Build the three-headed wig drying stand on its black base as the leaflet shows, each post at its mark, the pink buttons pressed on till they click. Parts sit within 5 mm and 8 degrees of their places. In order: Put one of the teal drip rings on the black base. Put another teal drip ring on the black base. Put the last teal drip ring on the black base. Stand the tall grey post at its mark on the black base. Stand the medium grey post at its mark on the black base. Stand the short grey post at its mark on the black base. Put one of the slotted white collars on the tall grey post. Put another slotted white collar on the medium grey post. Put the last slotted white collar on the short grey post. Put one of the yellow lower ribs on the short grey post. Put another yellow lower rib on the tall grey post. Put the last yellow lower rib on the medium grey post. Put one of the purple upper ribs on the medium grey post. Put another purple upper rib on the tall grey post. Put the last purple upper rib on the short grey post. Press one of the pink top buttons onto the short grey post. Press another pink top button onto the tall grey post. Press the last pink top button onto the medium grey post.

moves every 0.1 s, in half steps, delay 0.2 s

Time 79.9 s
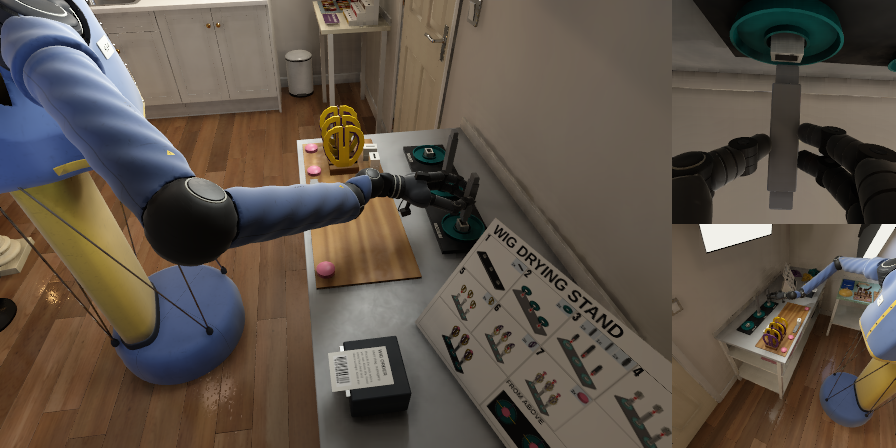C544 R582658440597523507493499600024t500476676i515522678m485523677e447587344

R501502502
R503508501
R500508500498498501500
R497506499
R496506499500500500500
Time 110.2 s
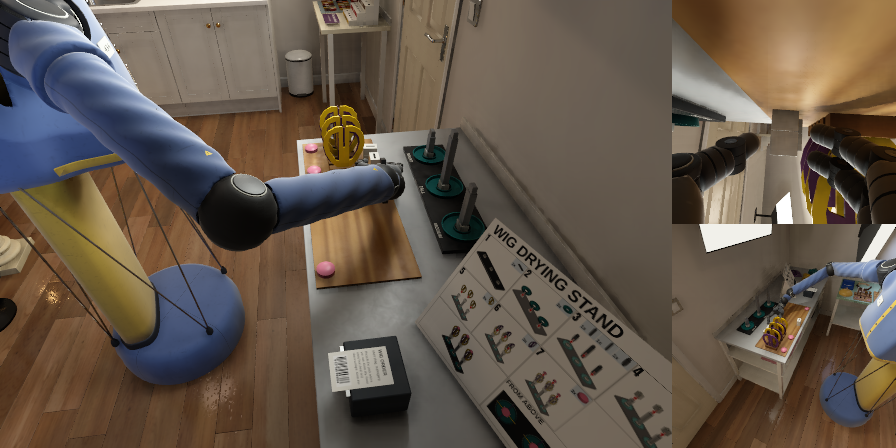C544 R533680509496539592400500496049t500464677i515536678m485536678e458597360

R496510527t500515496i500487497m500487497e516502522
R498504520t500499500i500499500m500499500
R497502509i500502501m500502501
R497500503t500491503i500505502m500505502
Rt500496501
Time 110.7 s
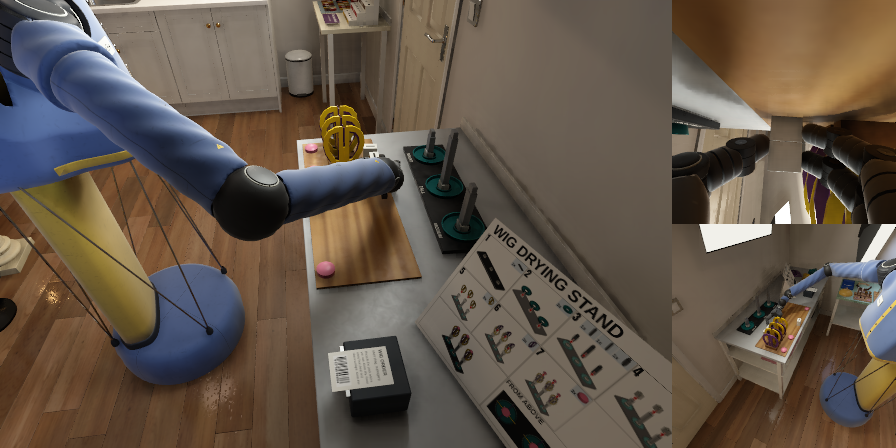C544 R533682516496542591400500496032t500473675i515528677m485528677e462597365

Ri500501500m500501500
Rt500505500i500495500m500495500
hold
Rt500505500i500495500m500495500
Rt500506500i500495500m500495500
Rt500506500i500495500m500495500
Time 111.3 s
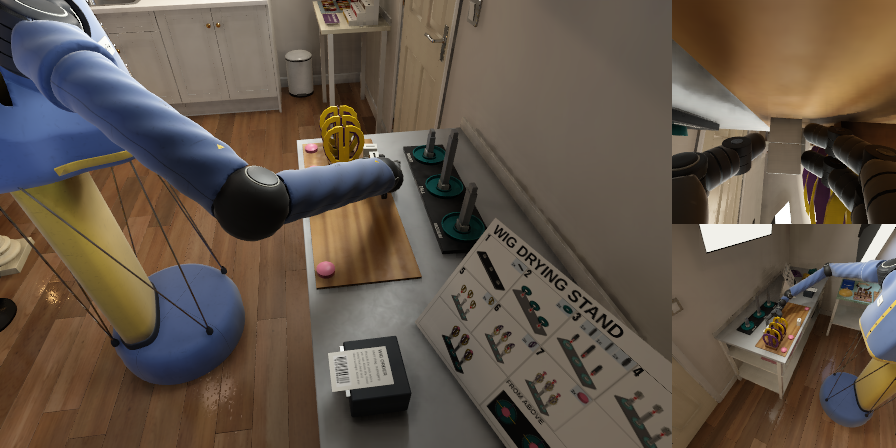C544 R533683516496542591400500496035t500471677i515528678m485528678e462597365

Rt500501500i500499500m500499500
Rt500507497i500495498m500494498
Rt500514494i500489496m500489496
Rt500520492i500485495m500485495
Ri500485495m500485495
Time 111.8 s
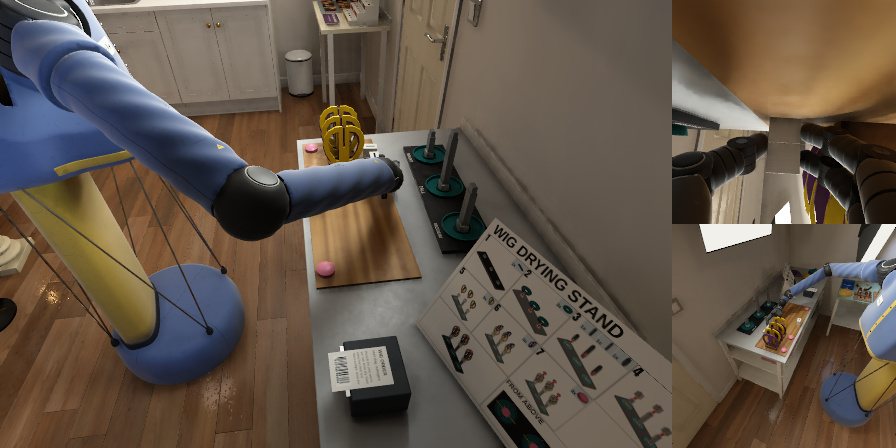C544 R533683516496542591400500496028t500474677i515525678m485525678e462597365

Ri500484495m500484495
R498492501
R498488501
R498484501
R496484501
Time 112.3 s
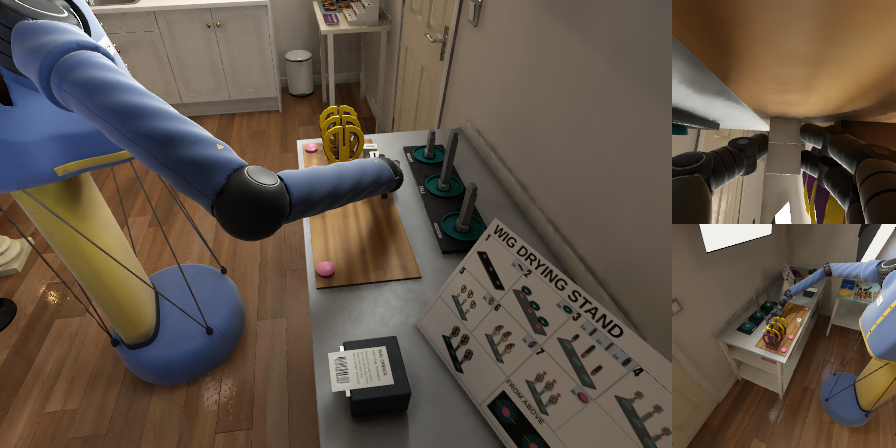C544 R533683516496542591400500496026t500476676i515524678m485524678e462597365

hold
hold
R497496503
hold
hold
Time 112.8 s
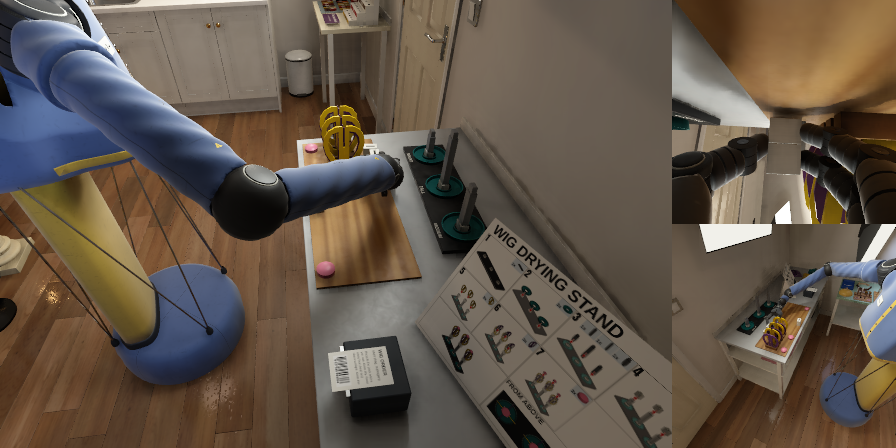C544 R533680516496542590400500496026t500476676i515524678m485524678e462596365

hold
R503488491
R510478480
R518466471
R525456467
R538442460
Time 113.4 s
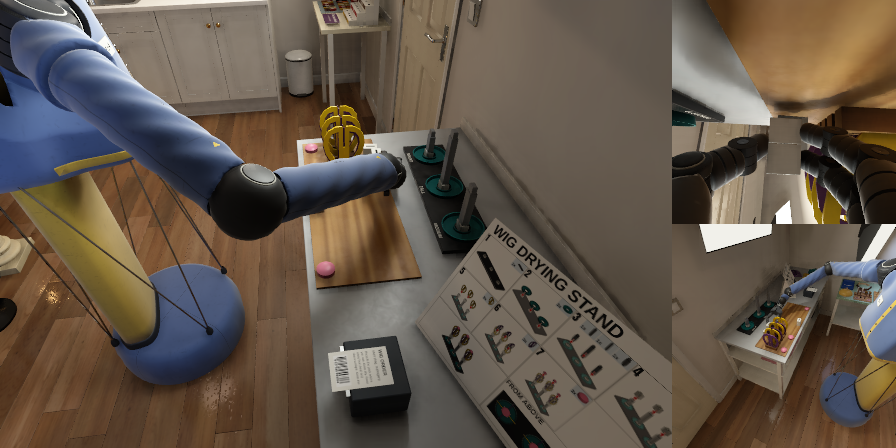C544 R534678513496542591400500496026t500476676i515524678m485524678e462595363

R545430458500500500500
R548424459500502500500
R548420461
R551418463
R552418466
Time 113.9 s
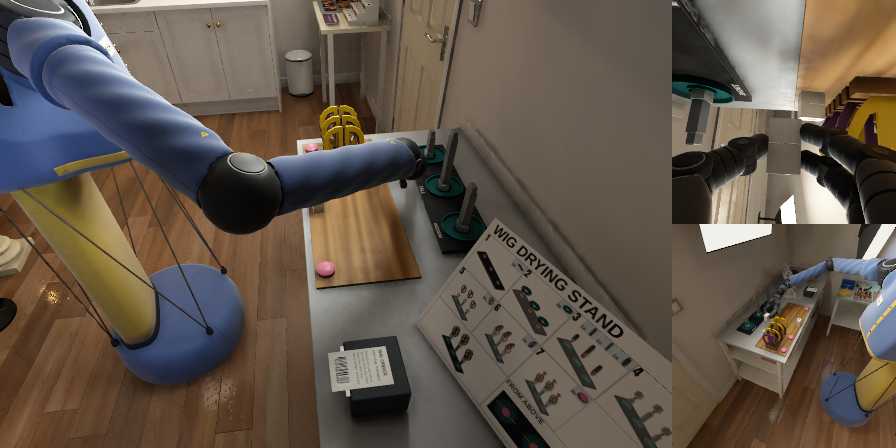C544 R544663503497542591400500497026t500476676i515524678m485524678e461587359

R553418470e513462508
R554420472501502502500e516464512
R555422474
R557424473500502500500
R558426471
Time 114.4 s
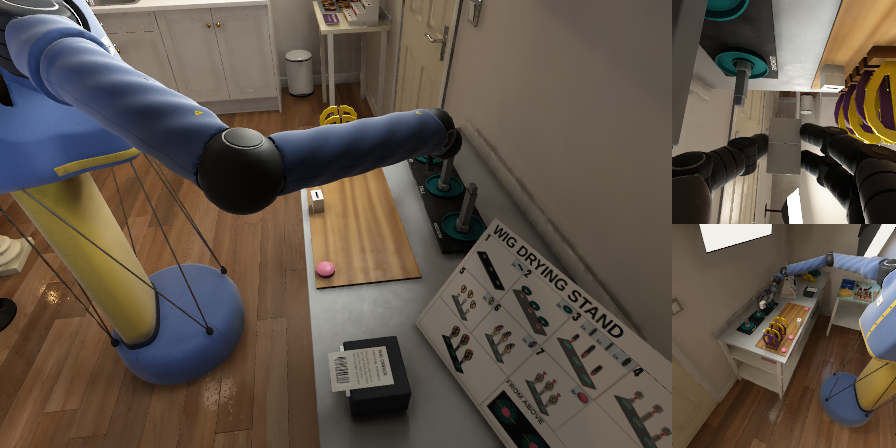C544 R560640493498542591400499498026t500476676i515524678m485524678e463577359

R559428468
R559434468500502500500
R556446471
R546476479
R534506487
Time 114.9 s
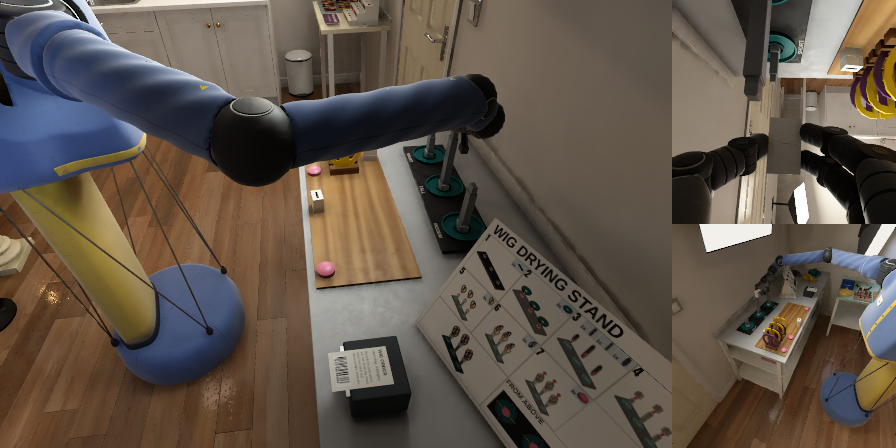C544 R577623484499541591400499499026t500476676i515524678m485524678e468569364

R519518494
R506518498
R498516501
R494512502
R497506503
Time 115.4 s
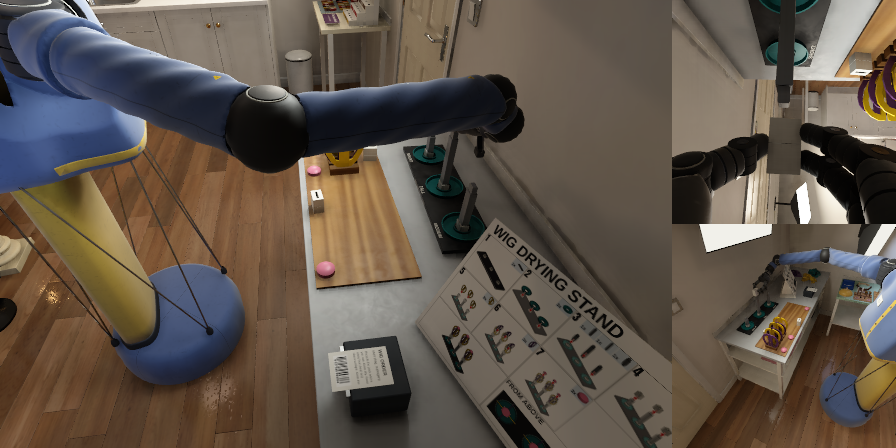C544 R584625481499542591400499499026t500476676i515524678m485524678e472567370

hold
hold
hold
R498500501500498500500
R502506499498496501500
R500508500498496501500
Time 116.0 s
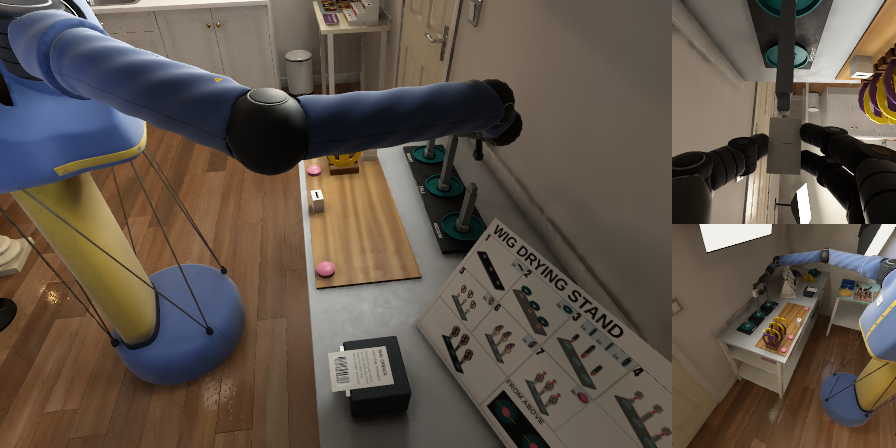C544 R584627482499542591400499499026t500476676i515524678m485524678e472568370

R499506503500498500500
R496506499
R496504499
R498500501
hold
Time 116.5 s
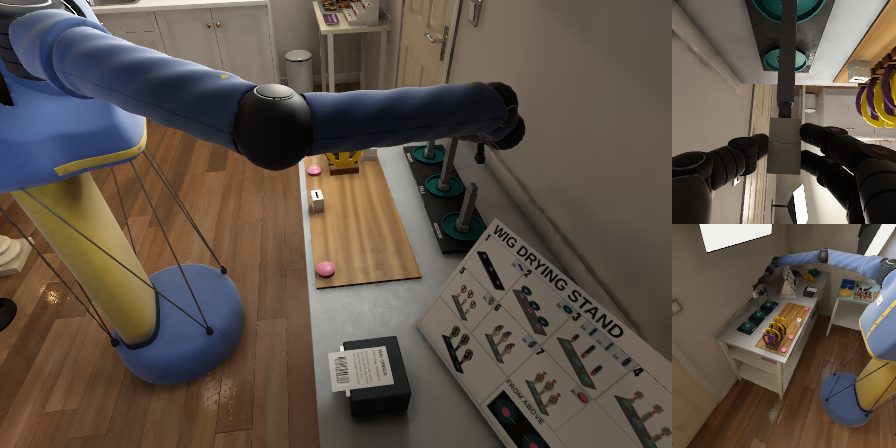C544 R584629481497542591400499497026t500476676i515524678m485524678e474568373

hold
R496496501
R496498499
R496504501
R499512503
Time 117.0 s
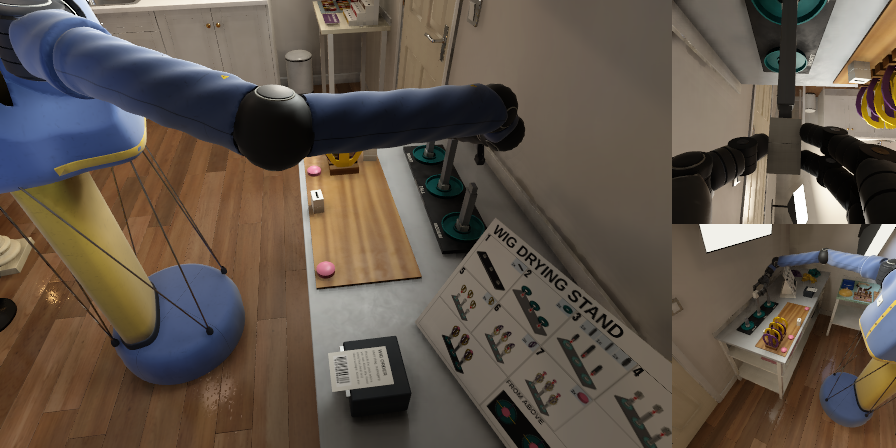C544 R585630481497542591400499497026t500476676i515524678m485524678e474569373

R499514503
R498512501
R498508501
R496506501
hold
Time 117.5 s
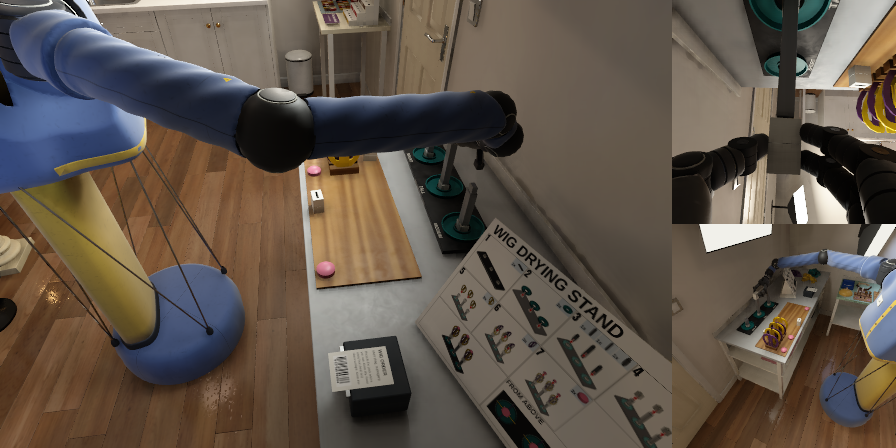C544 R585634481497542591400499497026t500476676i515524678m485524678e474570374

hold
R496502501500498500500
hold
R497500503500500500500
hold
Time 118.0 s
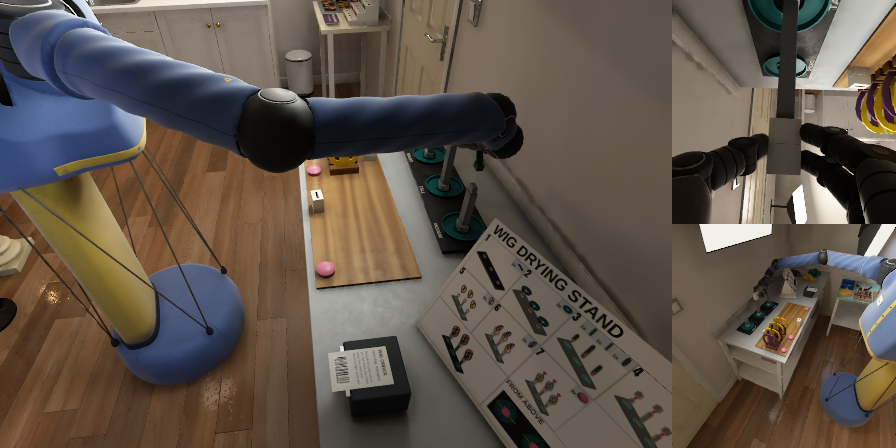C544 R585634481496541591400499496026t500476676i515524678m485524678e475571375

hold
R496498501t500513496i500488496m500488496
Rt500505499i500496499m500496499
R498496501t500499500i500501500m500501500
Rt500498500i500502500m500502500
R496496501t500497500i500503500m500503500
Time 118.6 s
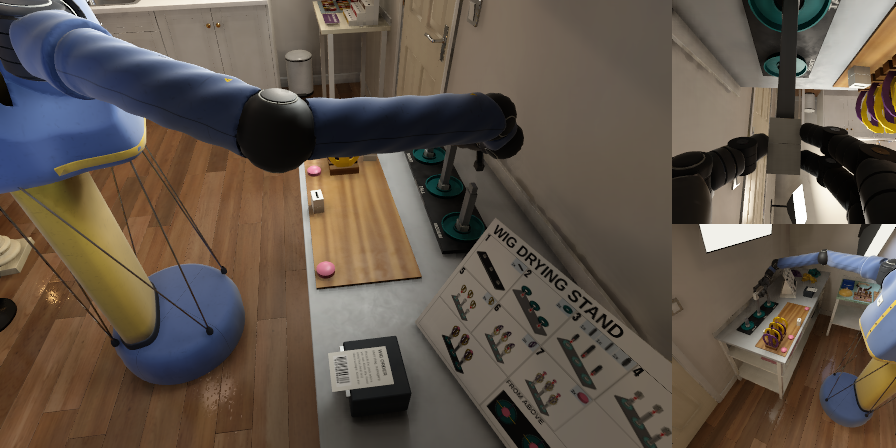C544 R585634481496541591400499496027t500475676i515524678m485524678e475571375

Rt500496500i500504500m500504500
R496490493t500493500i500507500m500507500
R496482482
R500470466
R495464458
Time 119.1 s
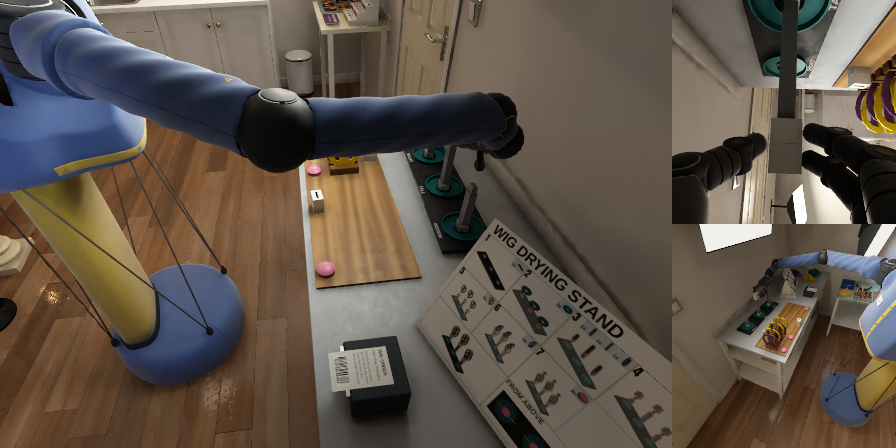C544 R585634480496542591400499496038t500469677i515530678m485530678e475570374

R464476461497498499500t500499500
R428498471494498500500
R407514480489498499500
R401524486485496499500
R399530493482494497500
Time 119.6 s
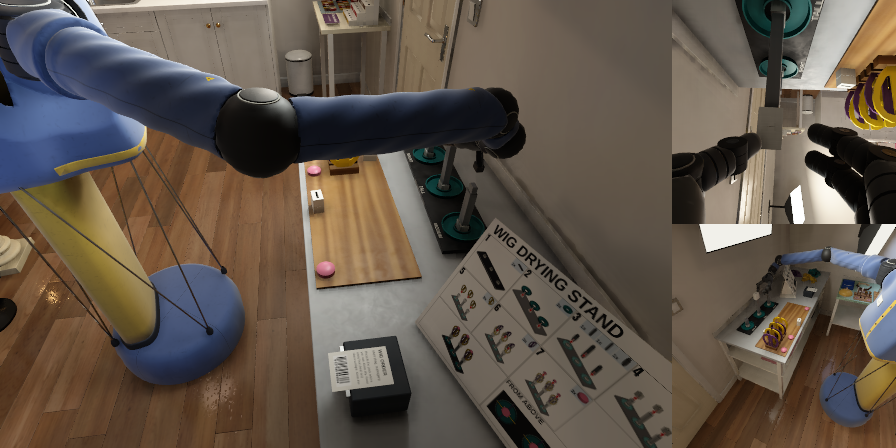C544 R580629472496543590400499496046t500465677i515533678m485533678e468567364

R402530496480492498500e468482460
R400530497480492498500e469482464
R396530498480494498500e465488463
R395530500480494498500
R396532502479494499500
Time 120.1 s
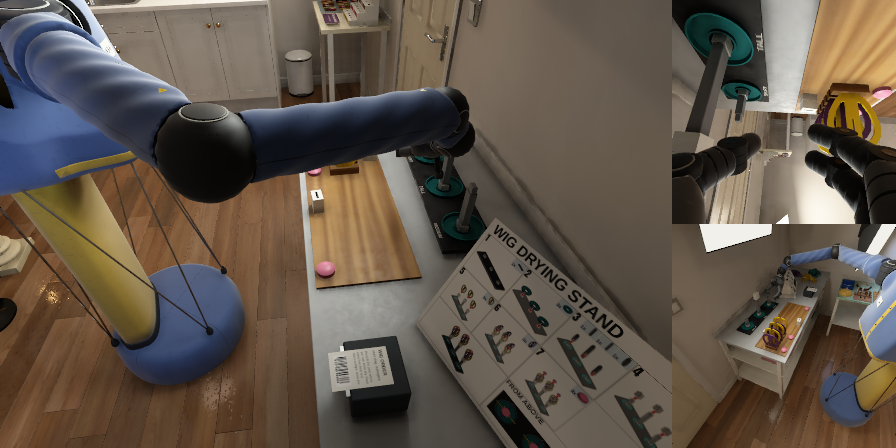C544 R555637469494556583400500493046t500465677i515533678m485533678e456564348

R401528500479494499500
R403528498479492499500
R401530500480492498500
R400534503480494498500e484492484
R403538504480494498500e488496489
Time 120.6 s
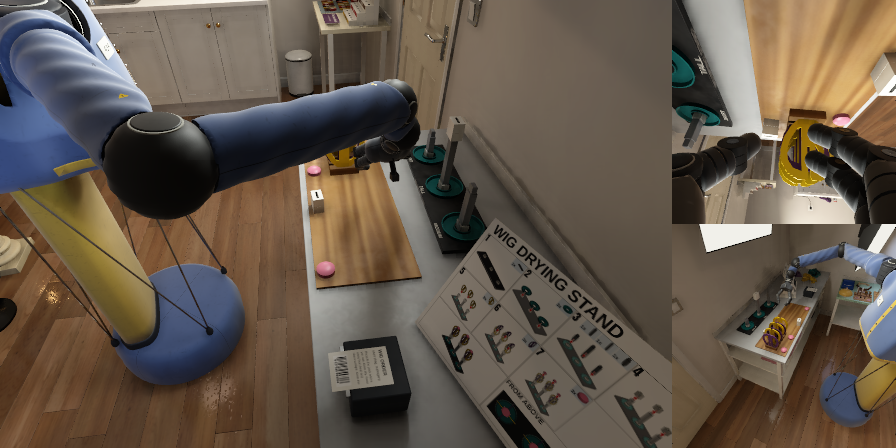C544 R528646468493570571401501488046t500465677i515533678m485533678e446562339

R405536505480494498500e491504492
R404542504480494498500e492506494
R407540505483496499500e497504497
R418538506487496500500
R434534504492496501500
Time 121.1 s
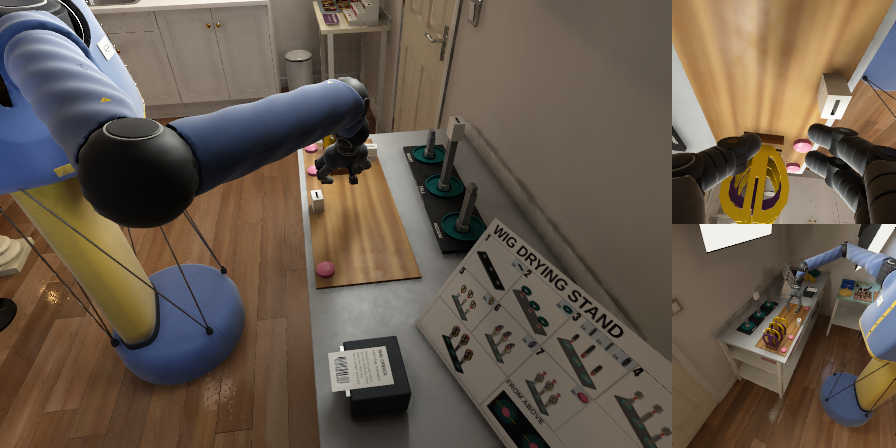C544 R500658468491583555402501483046t500465677i515533678m485533678e442561336

R454530502
R473526500498500501500
R485520501
R492516502
hold
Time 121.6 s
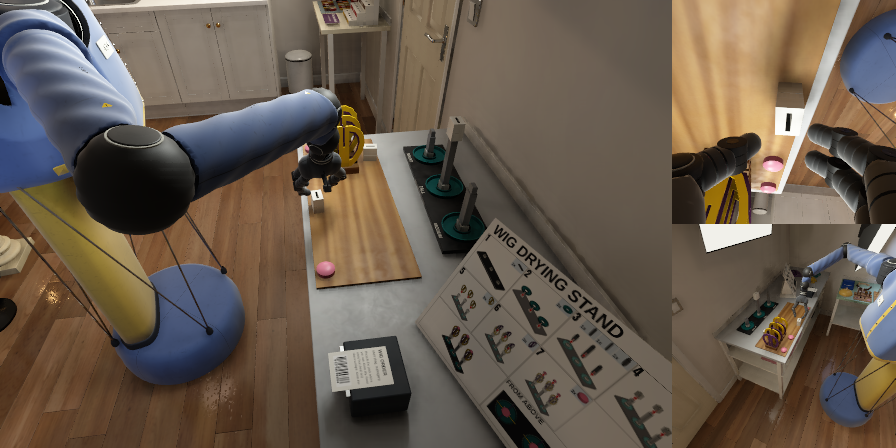C544 R485668468490586549402500481046t500465677i515533678m485533678e441563335

R498500501
hold
hold
R499510503
R499522503
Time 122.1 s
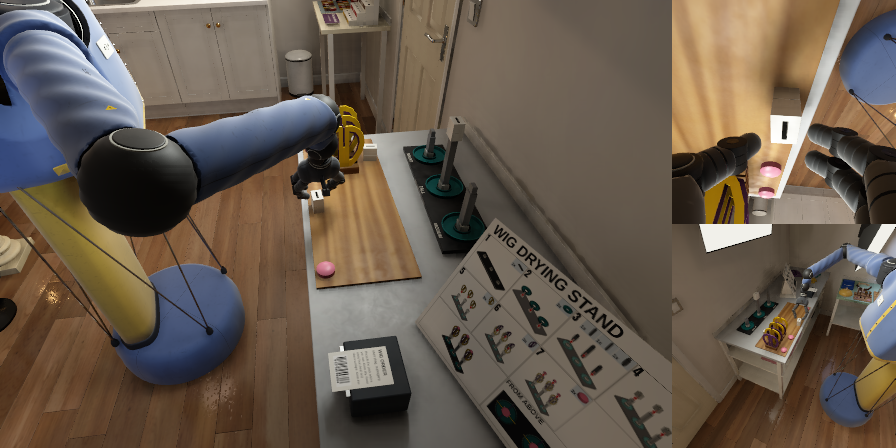C544 R484671468490586549402500481046t500465677i515533678m485533678e441564335

R498530501
R497530499499500498500
R498524501
R498518501
hold
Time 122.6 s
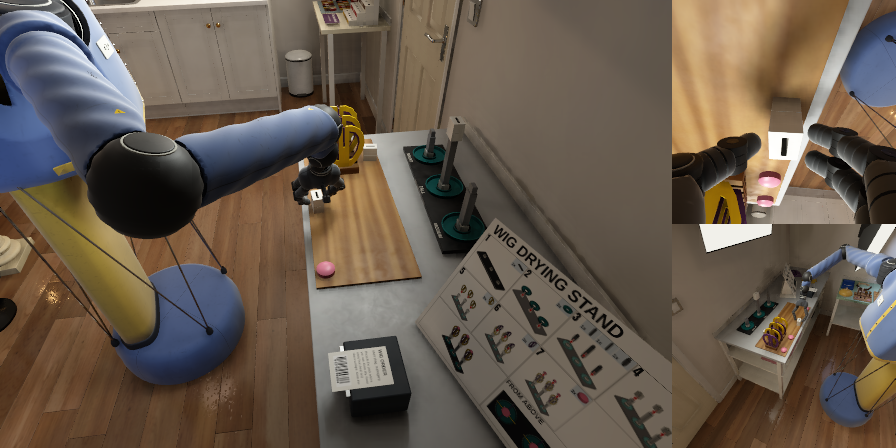C544 R484677468490587549402500481046t500465677i515533678m485533678e442566336

hold
hold
Rt500505500i500495500m500495500
hold
Rt500505500i500495500m500495500
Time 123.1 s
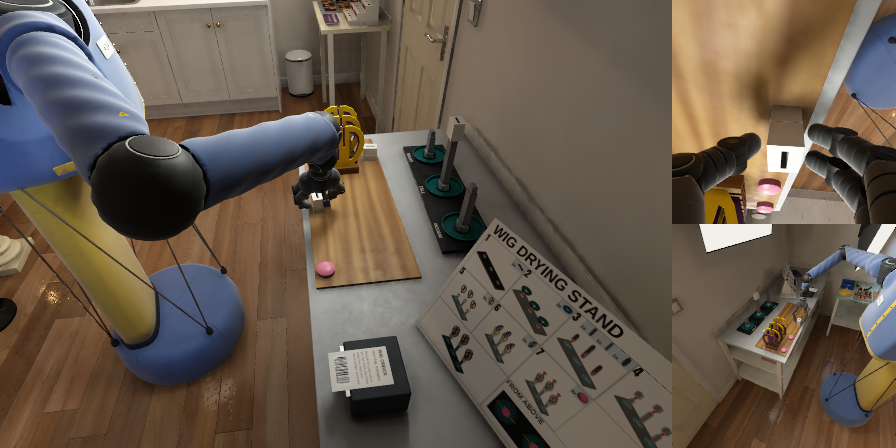C544 R484680468491587549402500481046t500465677i515533678m485533678e443567337

Rt500505500i500495500m500495500
Rt500505500i500495500m500495500
Rt500505500i500495500m500495500
Rt500505500i500495500m500494500
Rt500504499i500497499m500497499
